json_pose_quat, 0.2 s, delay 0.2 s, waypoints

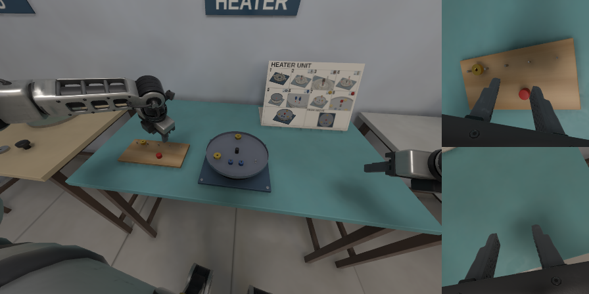R 450 -299 956, 57 4 -82, 7 -100 0, 45. L 459 364 905, 22 33 -92, -23 -90 -38, 42. Base. Head 17 44. Camera 118 24 1254, 69 21 -70, 29 -96 0
{"right": {"position": [0.450, -0.299, 0.956], "rotation": [0.010, -0.953, -0.031, -0.300], "gripper": 0.045}, "left": {"position": [0.459, 0.364, 0.905], "rotation": [0.184, -0.969, 0.135, -0.090], "gripper": 0.042}, "base": [0.000, 0.000, 0.000], "head": [0.293, 0.770]}

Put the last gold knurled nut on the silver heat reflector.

{"right": {"position": [0.450, -0.300, 0.955], "rotation": [0.010, -0.953, -0.032, -0.301], "gripper": 0.046}, "left": {"position": [0.463, 0.418, 0.885], "rotation": [0.180, -0.946, -0.200, -0.183]}, "base": [-0.001, 0.000, 0.000], "head": [0.281, 0.769]}
